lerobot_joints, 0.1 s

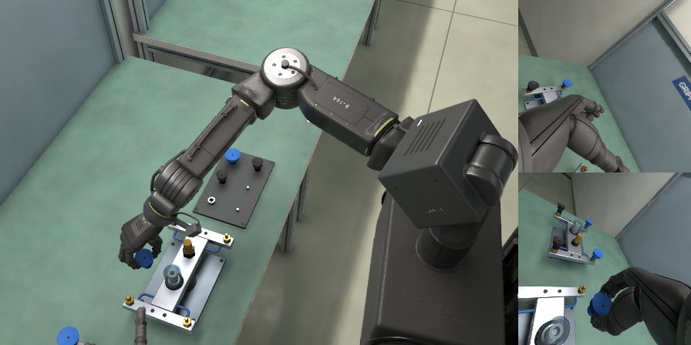R joints 98 31 -108 98 74 -41 35, 559 -24 979, 1 2 -100, 74 67 2, 23, tips 13 21 104, 20 56 105, 5 56 105, -9 36 47, -18 35 43. L joints 20 55 -15 142 27 -63 149, 501 180 1135, 63 -77 -6, -69 -60 41, 81, tips 13 10 103, 18 -89 104, 3 -89 105, -11 -90 102, -24 -88 86. Torso joints 736. Base. Camera 219 430 1942, 14 -59 -79, -97 -24 1
{"right_j1.pos": 97.9, "right_j2.pos": 31.2, "right_j3.pos": -107.9, "right_j4.pos": 98.1, "right_j5.pos": 73.5, "right_j6.pos": -41.5, "right_j7.pos": 35.0, "right_grip.pos": 29, "right_thumb_x.pos": 12.7, "right_thumb_y.pos": 20.6, "right_thumb_z.pos": 103.9, "right_index_x.pos": 19.9, "right_index_y.pos": 56.1, "right_index_z.pos": 104.9, "right_middle_x.pos": 5.2, "right_middle_y.pos": 56.4, "right_middle_z.pos": 104.9, "right_ring_x.pos": -8.8, "right_ring_y.pos": 35.7, "right_ring_z.pos": 46.9, "right_little_x.pos": -18.3, "right_little_y.pos": 35.0, "right_little_z.pos": 42.6, "left_j1.pos": 20.1, "left_j2.pos": 55.1, "left_j3.pos": -15.1, "left_j4.pos": 142.0, "left_j5.pos": 27.4, "left_j6.pos": -62.9, "left_j7.pos": 149.3, "left_grip.pos": 100, "left_thumb_x.pos": 12.7, "left_thumb_y.pos": 10.3, "left_thumb_z.pos": 103.3, "left_index_x.pos": 17.7, "left_index_y.pos": -89.0, "left_index_z.pos": 104.3, "left_middle_x.pos": 3.4, "left_middle_y.pos": -89.5, "left_middle_z.pos": 105.3, "left_ring_x.pos": -10.6, "left_ring_y.pos": -90.1, "left_ring_z.pos": 102.1, "left_little_x.pos": -23.6, "left_little_y.pos": -87.9, "left_little_z.pos": 85.7, "t1.pos": 736.2, "forward.pos": 0.0, "left.pos": 0.0, "turn_left.pos": 0.0}

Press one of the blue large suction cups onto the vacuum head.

{"right_j1.pos": 93.8, "right_j2.pos": 20.9, "right_j3.pos": -106.8, "right_j4.pos": 86.6, "right_j5.pos": 72.5, "right_j6.pos": -39.8, "right_j7.pos": 35.3, "right_grip.pos": 11, "right_thumb_x.pos": 12.7, "right_thumb_y.pos": 29.8, "right_thumb_z.pos": 101.8, "right_index_x.pos": 19.2, "right_index_y.pos": 51.4, "right_index_z.pos": 103.8, "right_middle_x.pos": 5.1, "right_middle_y.pos": 50.7, "right_middle_z.pos": 103.0, "right_ring_x.pos": -9.0, "right_ring_y.pos": 35.9, "right_ring_z.pos": 46.6, "right_little_x.pos": -17.9, "right_little_y.pos": 35.0, "right_little_z.pos": 42.6, "left_j1.pos": 20.1, "left_j2.pos": 55.1, "left_j3.pos": -15.1, "left_j4.pos": 142.0, "left_j5.pos": 27.5, "left_j6.pos": -62.8, "left_j7.pos": 149.2, "left_grip.pos": 100, "left_thumb_x.pos": 12.6, "left_thumb_y.pos": 10.3, "left_thumb_z.pos": 103.3, "left_index_x.pos": 17.8, "left_index_y.pos": -89.0, "left_index_z.pos": 104.3, "left_middle_x.pos": 3.4, "left_middle_y.pos": -89.5, "left_middle_z.pos": 105.3, "left_ring_x.pos": -10.6, "left_ring_y.pos": -90.1, "left_ring_z.pos": 102.1, "left_little_x.pos": -23.6, "left_little_y.pos": -87.9, "left_little_z.pos": 85.7, "t1.pos": 735.9, "forward.pos": -0.1, "left.pos": -0.1, "turn_left.pos": 0.0}
